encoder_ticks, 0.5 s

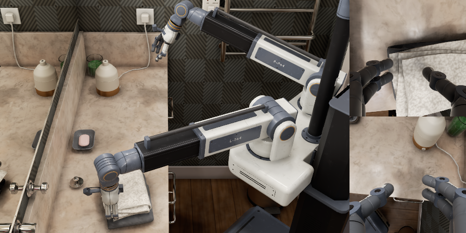R joints -17 104 198 12 -78 51, 710 80 253, 35 31 -88, 80 -58 11, 42, tips 0 -30 145, 12 29 147, -12 29 147. L joints 69 91 172 12 -95 71, 298 692 96, 16 -13 -98, 75 -63 21, 43, tips 0 31 145, 12 -30 146, -12 -30 146. Torso joints 672. Camera -540 1280 1308, 53 -56 -63, -72 -70 1
1858,3229,198,2183,1155,2634,42,0,-30,145,12,29,147,-12,29,147,2839,3087,172,2181,965,2856,43,0,31,145,12,-30,146,-12,-30,146,672

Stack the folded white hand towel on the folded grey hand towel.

1858,3229,198,2183,1155,2634,42,0,-30,145,12,29,147,-12,30,146,2837,3082,171,2183,970,2857,30,0,22,145,12,-25,146,-12,-21,146,672
